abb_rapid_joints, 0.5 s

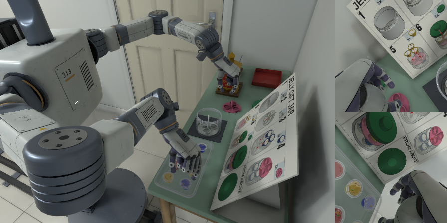R joints 99 28 -111 117 -123 100 -85, 497 -155 86, -9 -39 -92, 97 -23 0, 31, tips 15 15 124, 15 78 125, 6 44 75, -10 40 66, -21 40 60. L joints 93 55 -94 100 72 -56 34, 618 240 134, 0 0 -100, -96 29 0, 13, tips 15 -27 124, 15 -66 125, 7 -44 74, -10 -40 66, -21 -39 60. Torso joints 611. Base. Camera 567 -510 602, -22 76 -61, 97 22 -8
T_ROB_R: MoveAbsJ [99.3,28.4,-111.5,117.3,-123.3,99.5,-84.8], vmax, fine, tool0;
T_ROB_R: g_MoveTo 31.2;
T_ROB_R: Set_thumb [15.1,14.8,124.4];
T_ROB_R: Set_index [14.9,78.4,125.1];
T_ROB_R: Set_middle [6.0,43.6,74.6];
T_ROB_R: Set_ring [-10.0,40.0,65.8];
T_ROB_R: Set_little [-21.3,39.6,59.6];
T_ROB_L: MoveAbsJ [92.7,55.4,-94.1,99.7,71.8,-55.6,33.6], vmax, fine, tool0;
T_ROB_L: g_MoveTo 12.9;
T_ROB_L: Set_thumb [14.8,-27.1,124.2];
T_ROB_L: Set_index [15.3,-66.4,125.5];
T_ROB_L: Set_middle [6.7,-43.6,73.7];
T_ROB_L: Set_ring [-9.6,-40.0,66.3];
T_ROB_L: Set_little [-21.4,-39.1,59.5];
Set_torso [611.3];
Set_base [0.0,0.0,0.0];

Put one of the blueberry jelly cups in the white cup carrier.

T_ROB_R: MoveAbsJ [98.1,26.6,-113.7,115.3,-124.6,97.7,-83.6], vmax, fine, tool0;
T_ROB_R: g_MoveTo 31.4;
T_ROB_R: Set_thumb [15.2,14.5,124.4];
T_ROB_R: Set_index [14.9,77.9,125.2];
T_ROB_R: Set_middle [6.0,43.7,74.0];
T_ROB_R: Set_ring [-10.1,40.2,66.4];
T_ROB_R: Set_little [-21.0,39.6,59.3];
T_ROB_L: MoveAbsJ [91.7,56.3,-93.1,88.1,93.6,-51.4,-4.1], vmax, fine, tool0;
T_ROB_L: g_MoveTo 13.4;
T_ROB_L: Set_thumb [14.6,-26.9,124.2];
T_ROB_L: Set_index [15.7,-66.3,125.5];
T_ROB_L: Set_middle [6.6,-44.0,73.4];
T_ROB_L: Set_ring [-9.6,-40.8,65.7];
T_ROB_L: Set_little [-20.8,-38.7,59.7];
Set_torso [607.6];
